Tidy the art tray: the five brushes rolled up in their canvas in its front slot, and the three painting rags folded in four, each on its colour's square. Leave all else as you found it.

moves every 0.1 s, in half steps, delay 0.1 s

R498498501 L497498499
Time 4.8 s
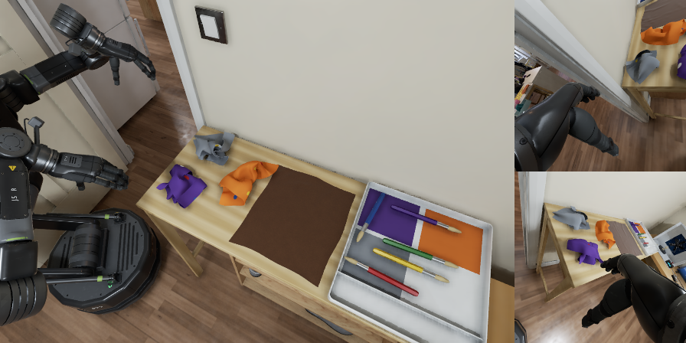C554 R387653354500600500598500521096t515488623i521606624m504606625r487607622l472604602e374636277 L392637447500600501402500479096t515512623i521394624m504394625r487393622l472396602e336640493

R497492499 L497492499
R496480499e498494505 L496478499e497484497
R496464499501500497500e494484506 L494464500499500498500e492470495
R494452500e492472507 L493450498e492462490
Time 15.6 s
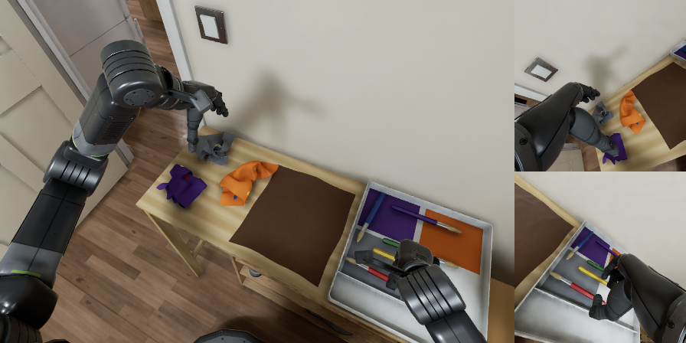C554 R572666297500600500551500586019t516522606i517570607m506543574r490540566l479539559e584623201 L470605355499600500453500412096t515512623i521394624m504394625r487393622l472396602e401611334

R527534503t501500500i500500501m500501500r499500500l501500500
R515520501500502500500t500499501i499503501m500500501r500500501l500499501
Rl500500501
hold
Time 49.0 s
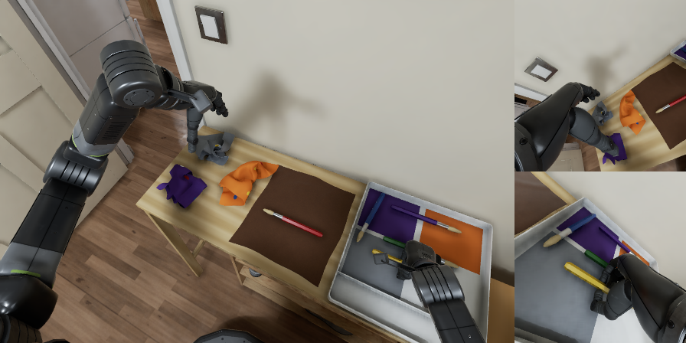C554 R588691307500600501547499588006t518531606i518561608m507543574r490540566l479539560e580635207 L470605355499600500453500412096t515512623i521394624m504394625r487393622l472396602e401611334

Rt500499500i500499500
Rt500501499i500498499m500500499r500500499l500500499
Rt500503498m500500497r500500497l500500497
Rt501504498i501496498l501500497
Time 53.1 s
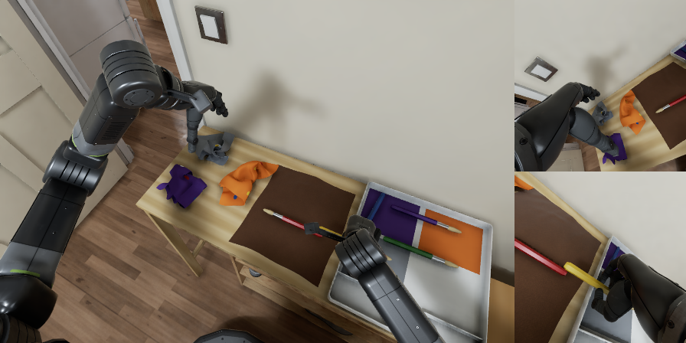C554 R550677319500600500547500588003t518533606i518558608m507544564r490542557l479541552e574638226 L469605355499600500453500412096t515512623i521394624m504394625r487393622l472396602e401611334

R437498521
R435498521
R433500522e472508546
R435500519e471506544
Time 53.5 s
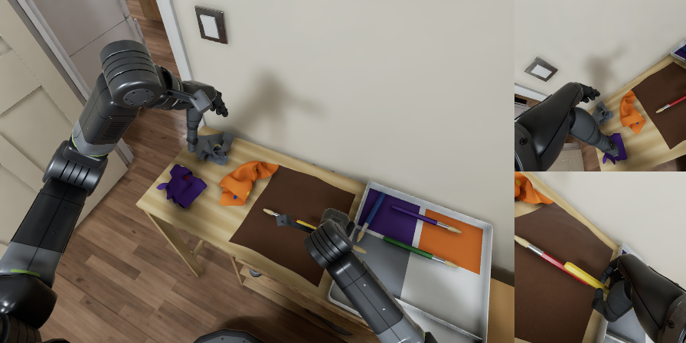C554 R536677324500600500547500588003t518533606i518558608m507544564r490542557l479541552e568641235 L469605355499600500453500412096t515512623i521394624m504394625r487393622l472396602e401611334

R437500519e467508544
R437498521e464508543
R437500521e462506541
R439504520
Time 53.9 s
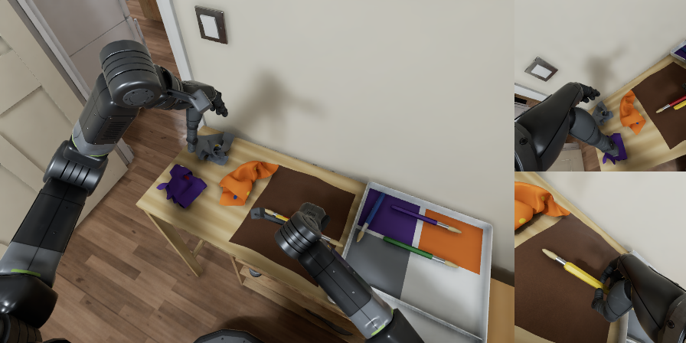C554 R522677328500600500547500588003t518533606i518558608m507544564r490542557l479541552e561643245 L469605355499600500453500412096t515512623i521394624m504394625r487393622l472396602e401611334

R447520517
R457538516
R472548512
R485548505
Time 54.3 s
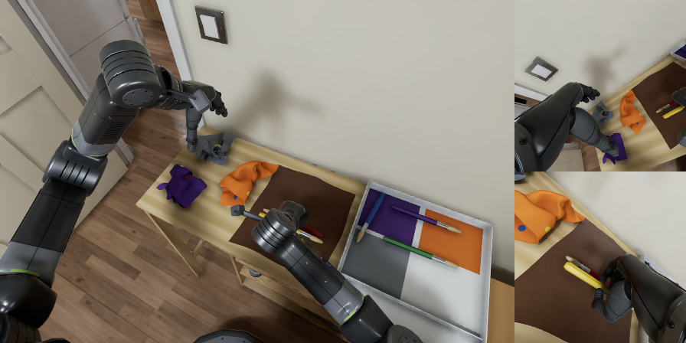C554 R511683332500600499547500588003t518533606i518558608m507544564r490542557l479541552e553645252 L469605355499600500453500412096t515512623i521394624m504394625r487393622l472396602e401611334

R494540500
R499526498
hold
R501502497
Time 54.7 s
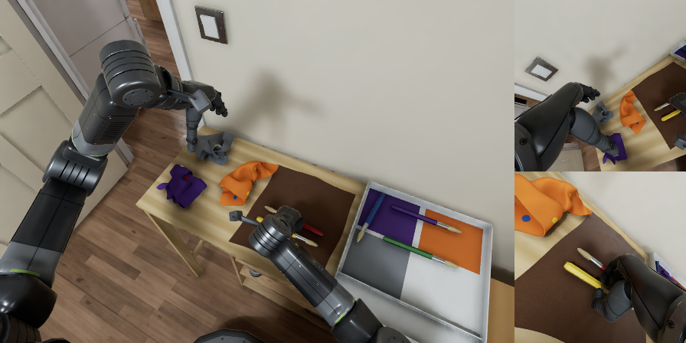C554 R510691333500600499547500588003t518533606i518558608m507544564r490542557l479541552e550649251 L469605355499600500453500412096t515512623i521394624m504394625r487393622l472396602e401611334

hold
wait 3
R501498497
R503498497
hold
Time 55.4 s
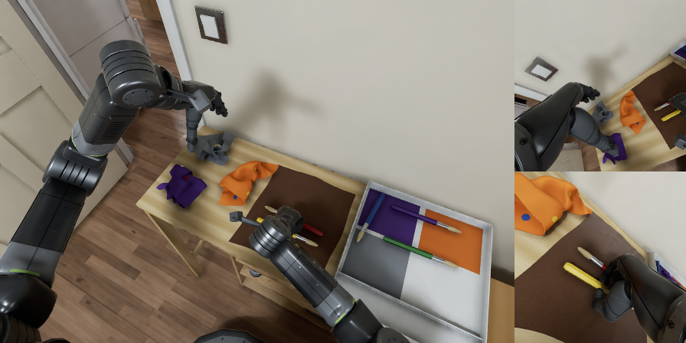C554 R510691333500600500547500588003t518533606i518558608m507544564r490542557l479541552e550650251 L469605355499600500453500412096t515512623i521394624m504394625r487393622l472396602e401611334

hold
Rt500502499
Ri501496498
Rt500501500i500499500
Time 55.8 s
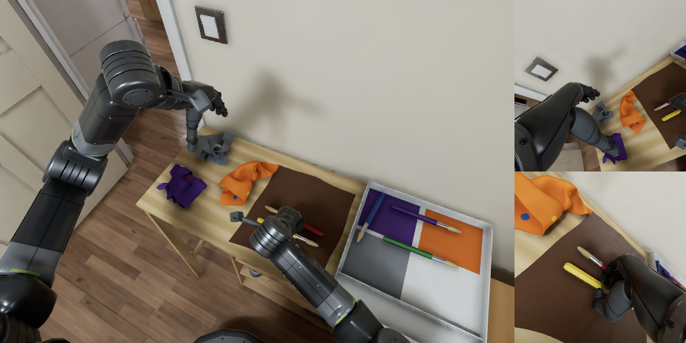C554 R510691333500600500547500588003t518533606i518558608m507544564r490542557l479541552e550650251 L469605355499600500453500412096t515512623i521394624m504394625r487393622l472396602e401611334

Rt500499500i500501500
Rt500498500i500501500
R499498496t500498499i500502499
Rt500497500i500502500
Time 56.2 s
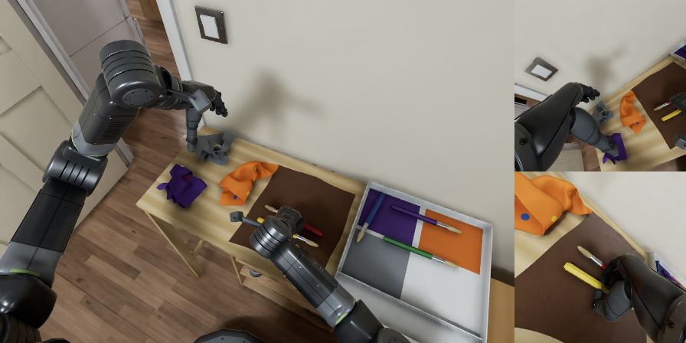C554 R510691333500600500547500588005t518532607i518559608m507544564r490542557l479541552e550650251 L469605355499600500453500412096t515512623i521394624m504394625r487393622l472396602e401611334

Rt500498500i500502500
Rt500499500i499503500m500499503r500500502l500500502
Rt500501500
R501496497m500500502
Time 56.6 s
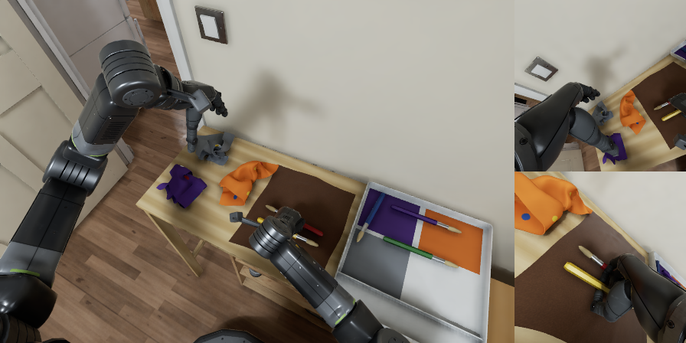C554 R510691333500600500547500588008t518530606i518562608m507544566r490542558l478541553e550650251 L469605355499600500453500412096t515512623i521394624m504394625r487393622l472396602e401611334

Rr500499501l500499501
Rm500500502r500499501
Rm500500504r500498503l501498503
Rm500500505r500499505
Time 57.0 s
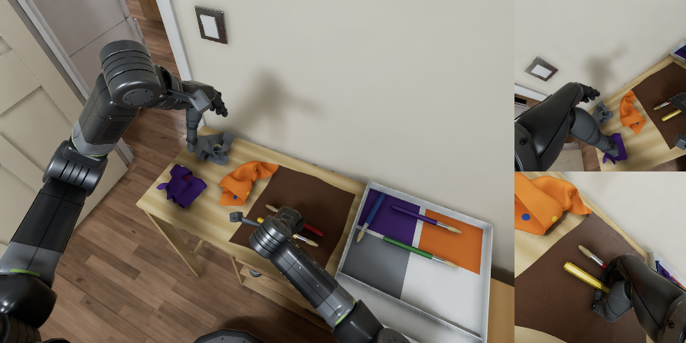C554 R510691333500600500547500588008t518531606i518563608m507544568r490541560l478540555e550650250 L469605355499600500453500412096t515512623i521394624m504394625r487393622l472396602e401611334

Rm500500505l501499503
R501496497r500500502
R501486496r500500502l500500502
R501474496
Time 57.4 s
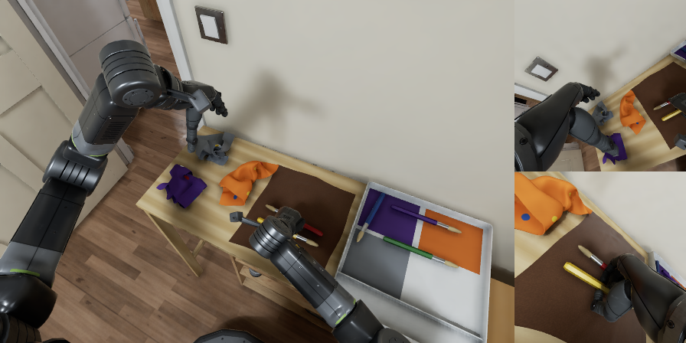C554 R510691333500600500547500588008t518531606i518564608m507544573r490540564l479539558e550650250 L469605355499600500453500412096t515512623i521394624m504394625r487393622l472396602e401611334

R501470496m499500501e509484507
R501472496
R501482497
hold
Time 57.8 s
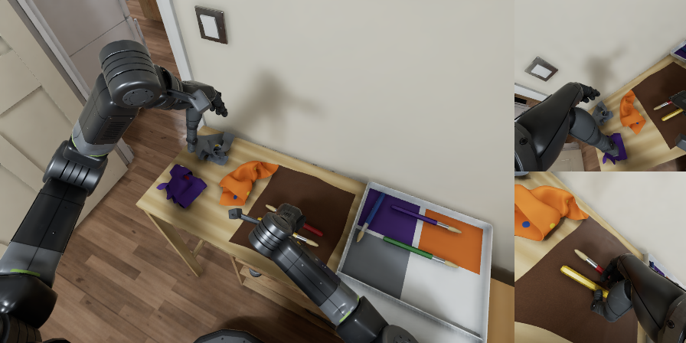C554 R510685332500600500547500588008t518531606i518564608m506543574r490540566l478539559e551647252 L469605355499600500453500412096t515512623i521394624m504394625r487393622l472396602e401611334

hold
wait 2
R514484497t499496500i499504500
R528470496503500501500
R549466493
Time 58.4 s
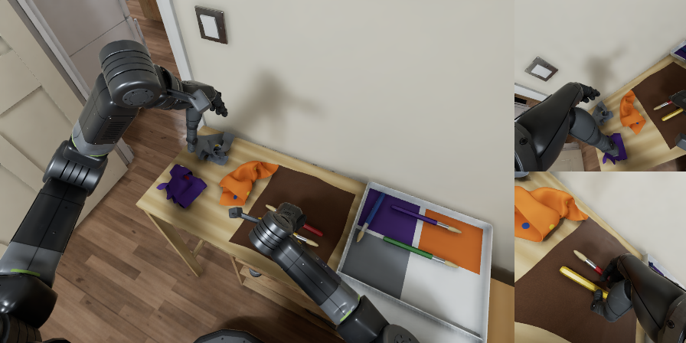C554 R511684332500600500547500588009t518530606i518564608m506543574r490540566l478539559e552646252 L469605355500600500453500412096t515512623i521394624m504394625r487393622l472396602e401611334

R564470490i500501500
R576480485500498500500
R581488482
R578496480e543484455
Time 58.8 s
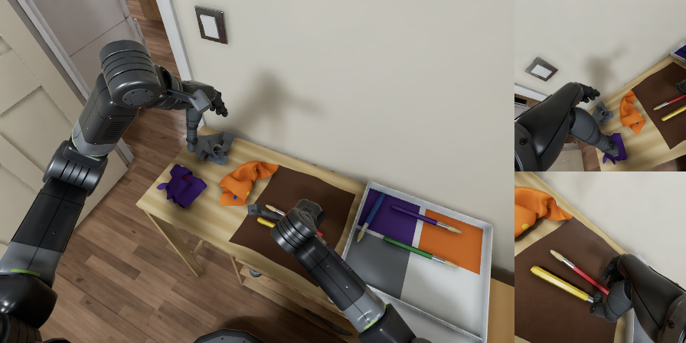C554 R524678331500600501546499589014t517527606i517568608m506544574r490540566l478539559e560643246 L469605355500600500453500412096t515512623i521394624m504394625r487393622l472396602e401611334

R576498481500498500500
R577496483
R579496482
R578494480
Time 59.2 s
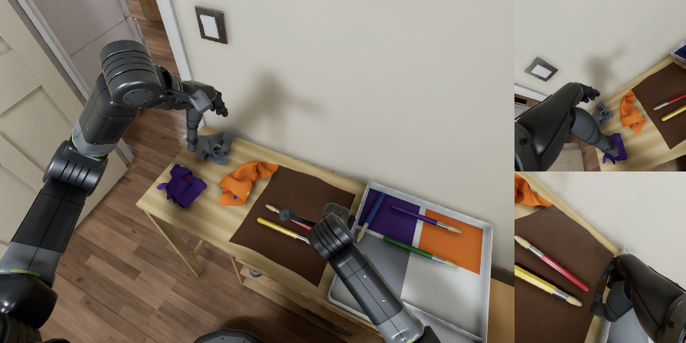C554 R541678327500600501545500589014t517527606i517568608m506544574r490540566l478539559e568640236 L469605355499600500453500412096t515512623i521394624m504394625r487393622l472396602e401611334

R578492480500498500500
R577494483
R577498483
R575500484e520480467
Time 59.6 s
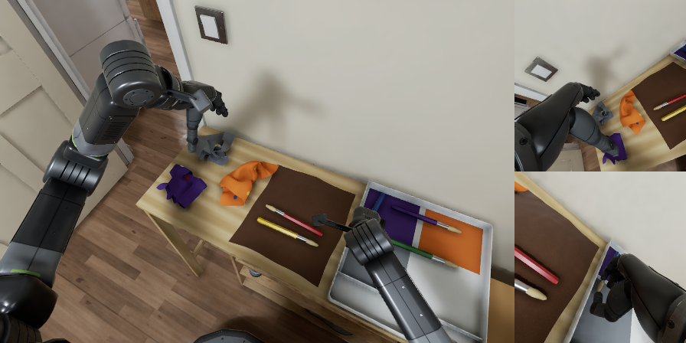C554 R558677324500600500544500590014t517527606i517568608m506544574r490540566l478539559e574637227 L469605355499600500453500412096t515512623i521394624m504394625r487393622l472396602e401611334

R575498484
R579496482502498499500
R581498482
R577500483500498500500
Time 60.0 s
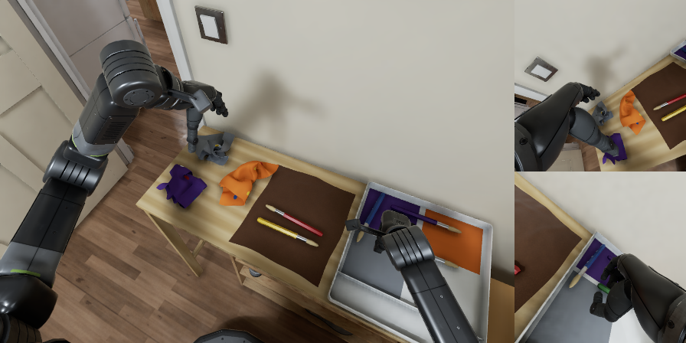C554 R575677320500600501544500590014t517527606i517568608m506544574r490540566l478539559e578633220 L469605355499600500453500412096t515512623i521394624m504394625r487393622l472396602e401611334

R574504482
R572510481
R563518481500498500500
R542536487
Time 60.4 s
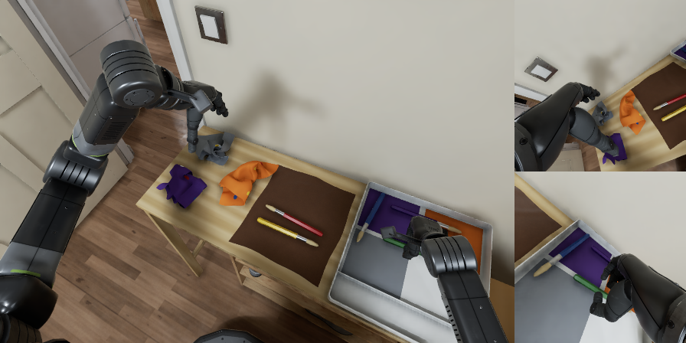C554 R591679317499600500543500590014t517527606i517568608m506544574r490540566l478539559e580632216 L470605355499600500453500412096t515512623i521394624m504394625r487393622l472396602e401611334

R516550492
R501550497
R498534501
R497516499
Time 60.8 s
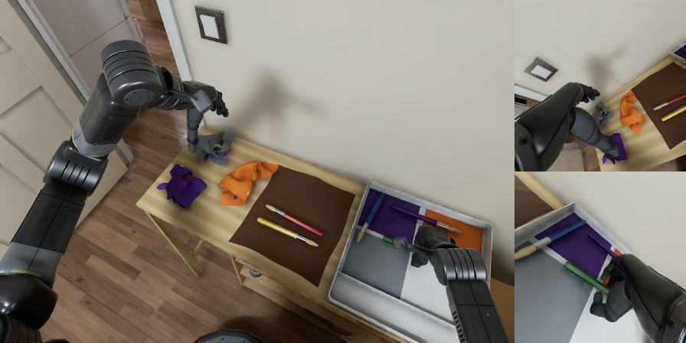C554 R598688315499600500542500591014t517527606i517568608m506544574r490540566l478539559e579634215 L470605354499600500453500412096t515512623i521394624m504394625r487393622l472396602e401611334

R497502499
hold
hold
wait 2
R496498501
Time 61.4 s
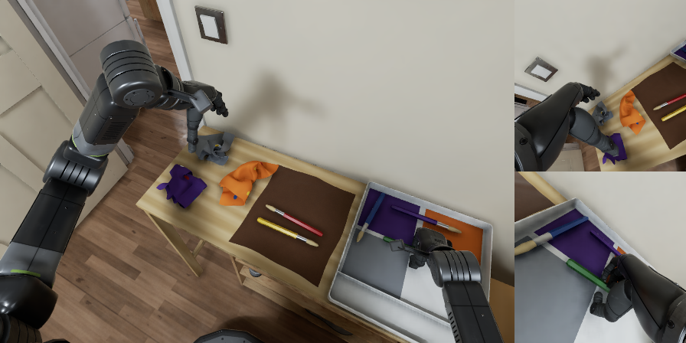C554 R597691315499600500542500591014t517527606i517568608m506544574r490540566l478539559e578635215 L470605355499600500453500412096t515512623i521394624m504394625r487393622l472396602e401611334

hold
R496496499
R497496499
hold
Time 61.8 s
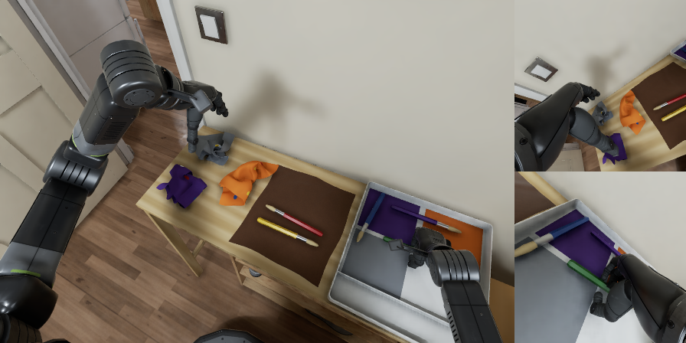C554 R597691316499600500542500591014t517527606i517568608m506544574r490540566l478539559e578636215 L470605355499600500453500412096t515512623i521394624m504394625r487393622l472396602e401611334

hold
R497498499
R497500499
hold
R499500498
hold
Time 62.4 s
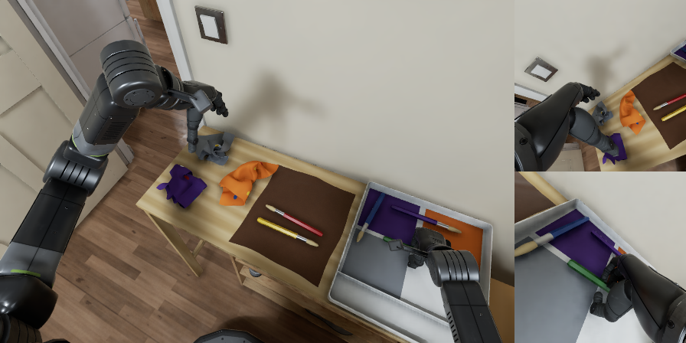C554 R597691316499600500542500591014t517527606i517568608m506544574r490540566l478539559e578636215 L470605355499600500453500412096t515512623i521394624m504394625r487393622l472396602e401611334

hold
Rt501503500i500497500
Rt500505500i500495500
hold
Rt500503500i500495500
Ri500495500
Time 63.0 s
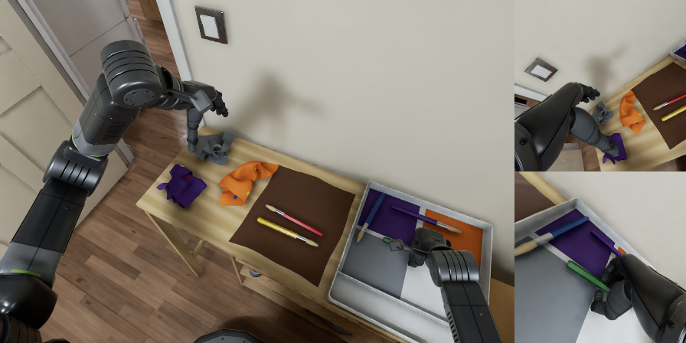C554 R597691315499600500542500591007t517531606i518564607m506543574r490540566l478539559e578636215 L470605355499600500453500412096t515512623i521394624m504394625r487393622l472396602e401611334

Rt500501500
Rt500502500i500495500
Rt500499499i500499499
R497500499t501502498i501498498m500500498r500500498l501501498
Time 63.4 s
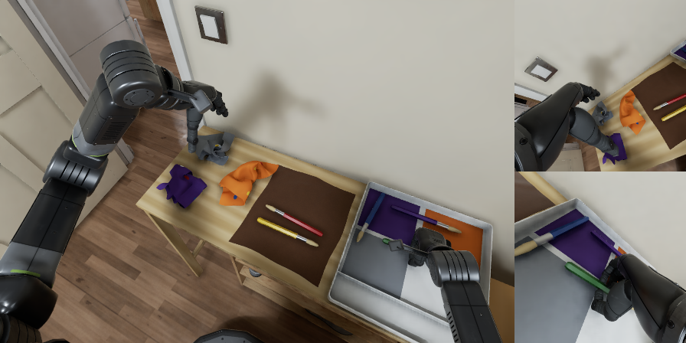C554 R597691316499600500542500591004t517532607i518560608m506543574r490540566l478539559e578636215 L469605355499600500453500412096t515512623i521394624m504394625r487393622l472396602e401611334

Ri501498498m501500497r500500497
Rt500504499i500497499l501501497
Ri500497500m500500497r500500497
R497500499m500500497r500500497l500500498
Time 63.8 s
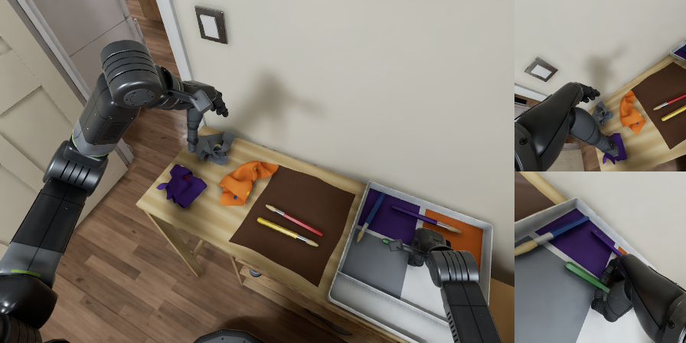C554 R597691315499600500542500591003t518533606i518560607m507543571r490540563l479540557e578636215 L470605354499600500453500412096t515512623i521394624m504394625r487393622l472396602e401611334

Ri500496500m500500497l500500498
Rt501503499m500500497r500500497l500500498
hold
Rm500500497r500501498l500501498
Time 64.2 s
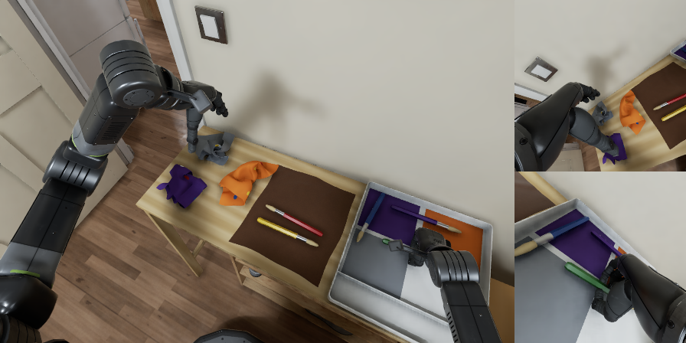C554 R597691316499600501542500591003t518533606i518559608m507544567r490540560l479540554e578636215 L469605354499600500453500412096t515512623i521394624m504394625r487393622l472396602e401611334

hold
R497500499
Rm500501499r500501499
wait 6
R497494499
R497486499
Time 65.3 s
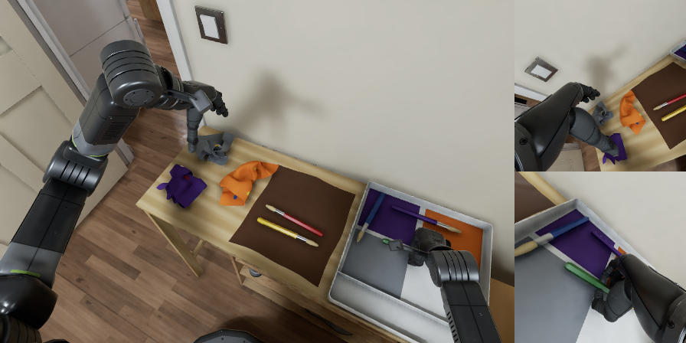C554 R597691316499600500542500591004t518533606i518559608m507544564r490542558l478541553e578636215 L470605354499600500453500412096t515512623i521394624m504394625r487393622l472396602e401611334

R500480500
R500478500t500504498i501495498
R497480499
R497482497
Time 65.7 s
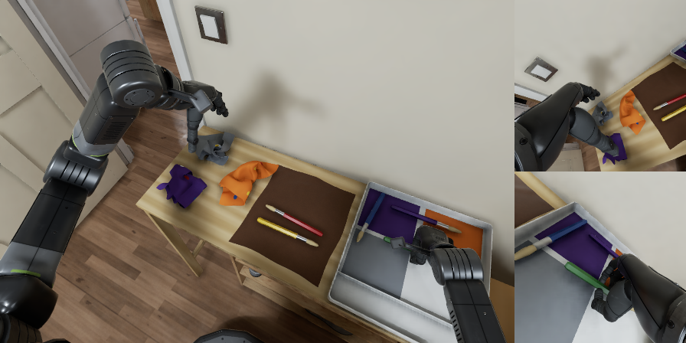C554 R597688316499600500542500591003t518533606i518558608m507544564r490542558l478541553e579635215 L470605355499600500453500412096t515512623i521394624m504394625r487393622l472396602e401611334

R497482499
R500482500
R498480501
R498480501
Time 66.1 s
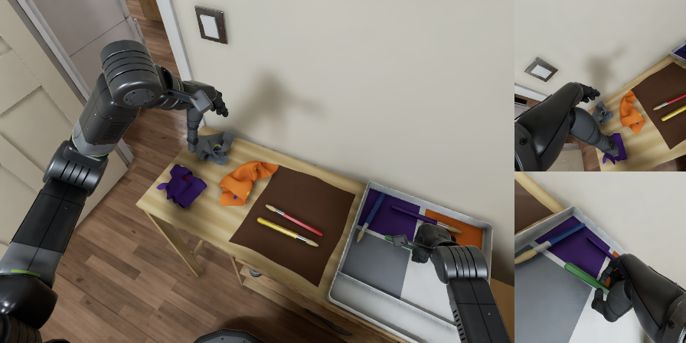C554 R597684316499600500542500591003t518533606i518558608m507544564r490542558l478541553e579634215 L470605354499600500453500412096t515512623i521394624m504394625r487393622l472396602e401611334

R497482499
R497484499
hold
hold
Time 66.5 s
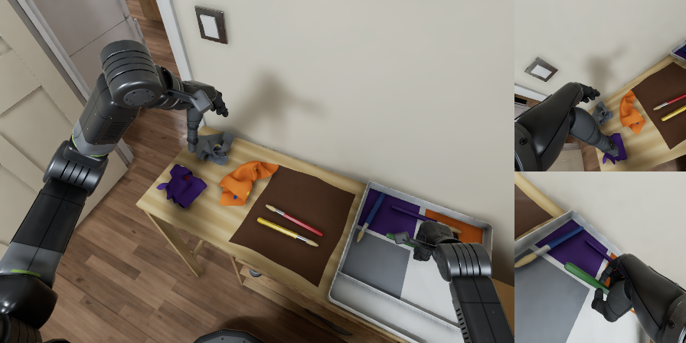C554 R597681316499600500542500591003t518533606i518558608m507544564r490542558l478541553e580633215 L470605354499600500453500412096t515512623i521394624m504394625r487393622l472396602e401611334

hold
hold
R485490499
R471482502501502497500
R457474505
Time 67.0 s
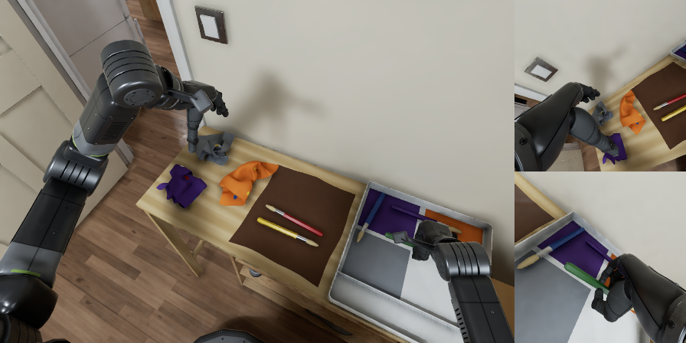C554 R595680316499600500542500591003t518533606i518558608m507544564r490542558l478541553e580632215 L470605355499600500453500412096t515512623i521394624m504394625r487393622l472396602e401611334

R445474507500502500500
R439482514500502500500
R436492517
R436496517500502500500
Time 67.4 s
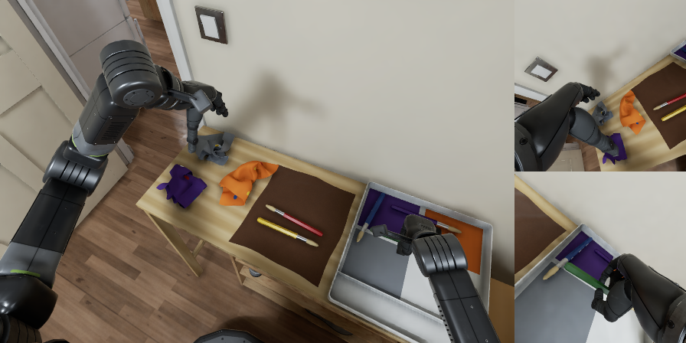C554 R584676318501600501544499590003t518533606i518558608m507544564r490542558l478541553e579633216 L469605354499600500453500412096t515512623i521394624m504394625r487393622l472396602e401611334

R438496516
R436498517e489506529
R435498515
R437496514500502500500
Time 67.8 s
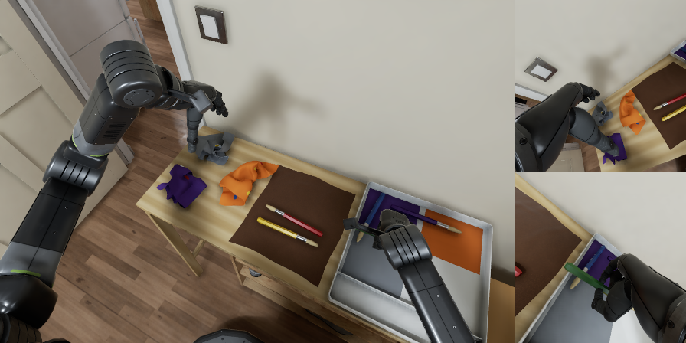C554 R570676322500600501544499590003t518533606i518558608m507544564r490542558l478541553e577635222 L469605355499600500453500412096t515512623i521394624m504394625r487393622l472396602e401611334

R437498514
R437500514
R437500514
R435500515500502500500
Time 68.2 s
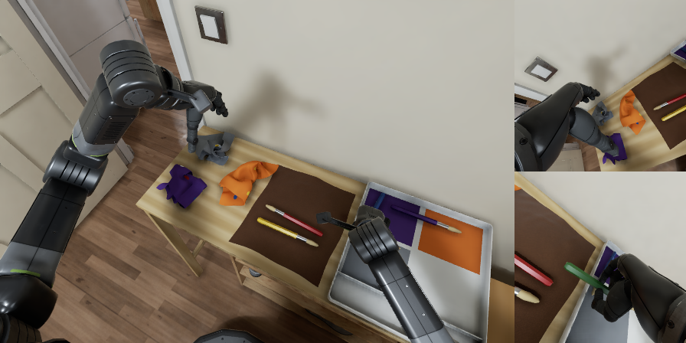C554 R557676325500600501545499589003t518533606i518558608m507544564r490542558l478541553e574638228 L469605355499600500453500412096t515512623i521394624m504394625r487393622l472396602e401611334

R436500517
R436500517e478506540
R437498514
R437498514500502500500
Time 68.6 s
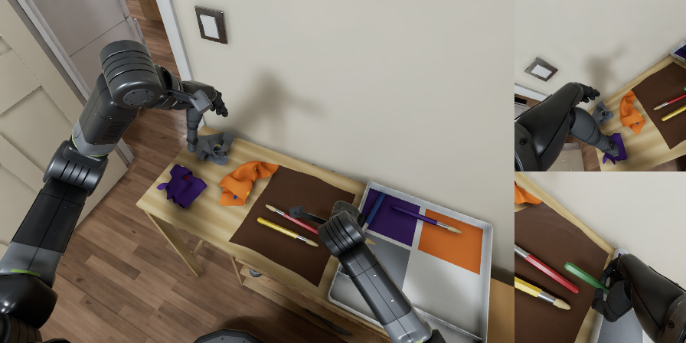C554 R543677329500600501546499589003t518533606i518558608m507544564r490542558l478541553e569640236 L469605355499600500453500412096t515512623i521394624m504394625r487393622l472396602e401611334

R438500516
R440500515
R439498514
R436498512500502500500
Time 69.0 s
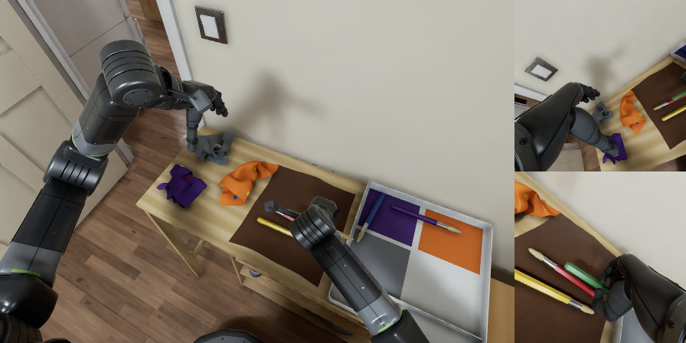C554 R529677332500600501547499588003t518533606i518558608m507544564r490542558l478541553e562642244 L469605355499600500453500412096t515512623i521394624m504394625r487393622l472396602e401611334

R437500514
R442510517e464502534
R449520516
R464530513
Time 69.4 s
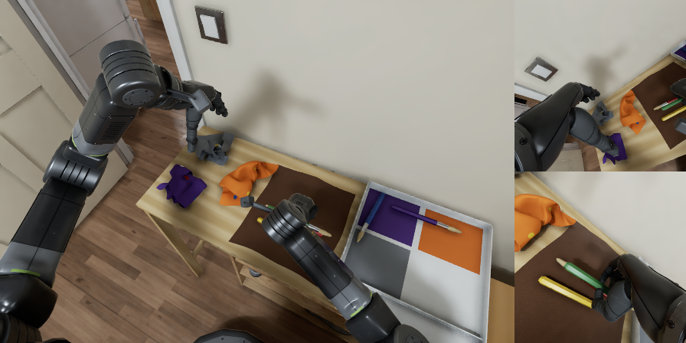C554 R516679336500600500548500588003t518533606i518558608m507544564r490542558l478541553e554644252 L469605355499600500453500412096t515512623i521394624m504394625r487393622l472396602e401611334

R478540510t500503499i501495497
R493534505
R499524498
R501512497
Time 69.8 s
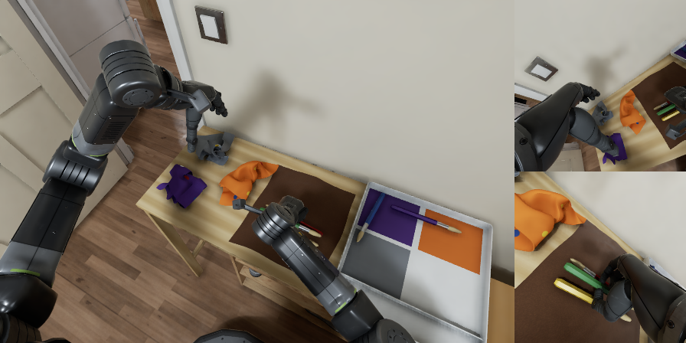C554 R512686338500600500548500588003t518533607i519558607m507544564r490542558l478541553e549647254 L469605355499600500453500412096t515512623i521394624m504394625r487393622l472396602e401611334

R501504497
hold
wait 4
R503496497
hold
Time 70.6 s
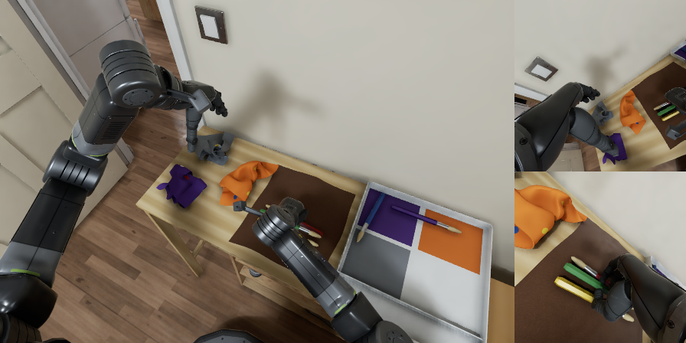C554 R512688338500600500548500588003t518533607i519558607m507544564r490542558l478541553e549648253 L469605355500600500453500412096t515512623i521394624m504394625r487393622l472396602e401611334

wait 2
R501498497t500502499i500498499
Rt499500500i500499500
R501500497t500499500i500501500
Rt500498500i500502500
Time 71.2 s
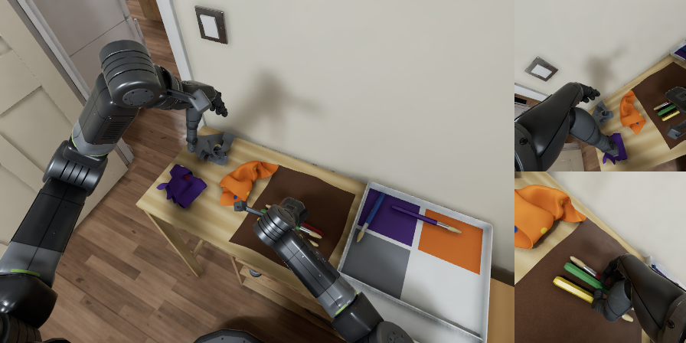C554 R513688338500600500548500588003t518533607i518558607m507544564r490542558l478541553e549647253 L469605355499600500453500412096t515512623i521394624m504394625r487393622l472396602e401611334

Rt500497499i500502499
Rt500497500i500503500
Rt500495500i499507500m500499504r500500502l500500502
Rm500500506
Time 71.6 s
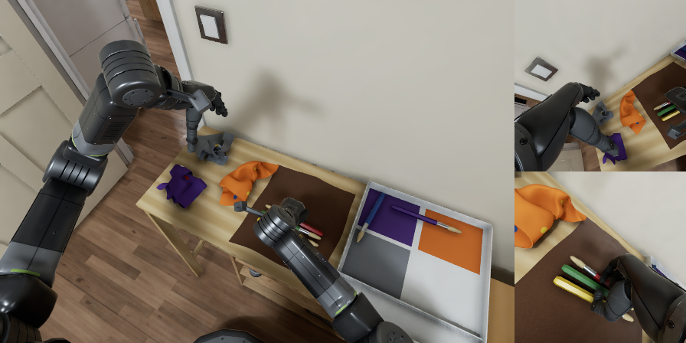C554 R513688338500600500548500588008t517530607i518561607m507544564r490542558l478541553e549648253 L469605355499600500453500412096t515512623i521394624m504394625r487393622l472396602e401611334

Ri499505500m500499507r500498506l501497503
Rm500500506r500499505l501498503
Rr500499505l501499503
Rr500500502l500500502
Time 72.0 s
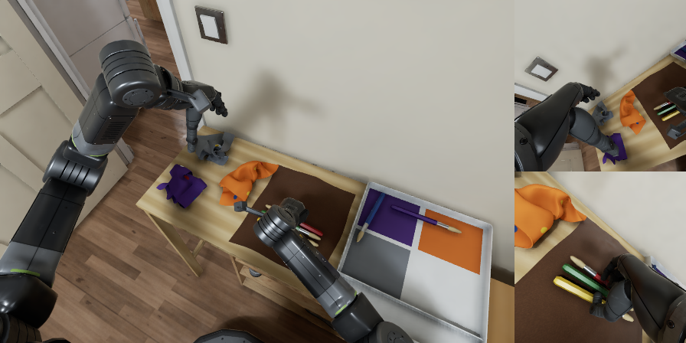C554 R513688338500600500548500588014t518526607i517567607m507543572r490540563l479539556e549648253 L469605355499600500453500412096t515512623i521394624m504394625r487393622l472396602e401611334

Rr500500502l500500502
hold
Rm500500501
Rl500500501
hold
R501486496
R499468496
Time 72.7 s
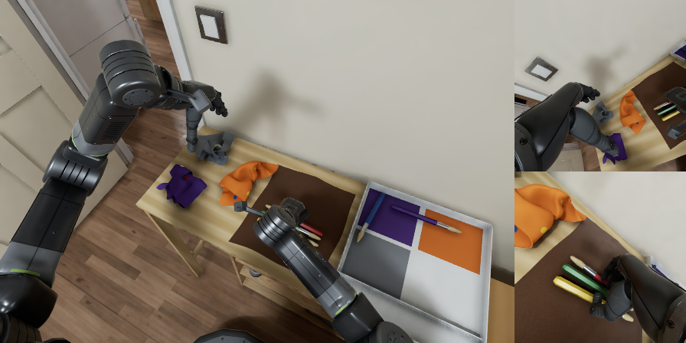C554 R513688338500600500548500588015t518526607i517567607m507544574r490540566l478539559e549648253 L469605355499600500453500412096t515512623i521394624m504394625r487393622l472396602e401611334

R514456497
R538458499
R561468497502500499500e537478485
R573482497e540480475
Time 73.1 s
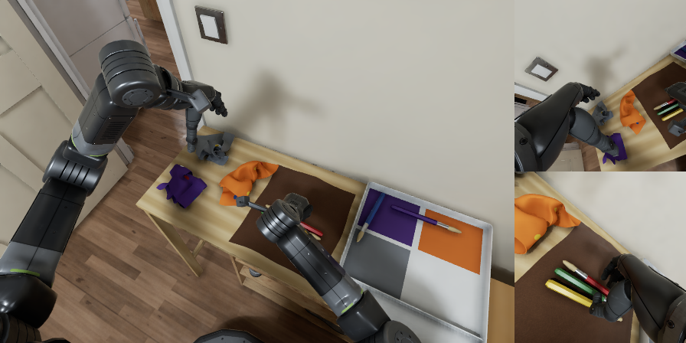C554 R516681338500600500548499588015t518526607i517568607m507544574r490540566l478539559e552645253 L469605355500600500453500412096t515512623i521394624m504394625r487393622l472396602e401611334

R580490497502500499500e538486469
R582492496e535488468
R580494497502500499500e533488469
R580492497504500499500e532488471
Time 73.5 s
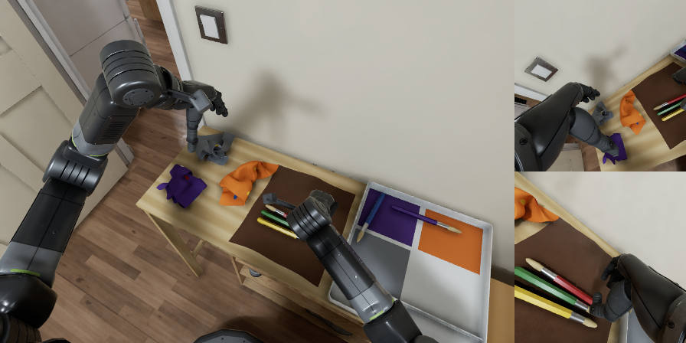C554 R533678338501600502548498588015t518526607i517568607m507544574r490540566l478539559e560641247 L469605355499600500453500412096t515512623i521394624m504394625r487393622l472396602e401611334

R578492497
R578496497502498499500
R578496497
R581494494501500497500
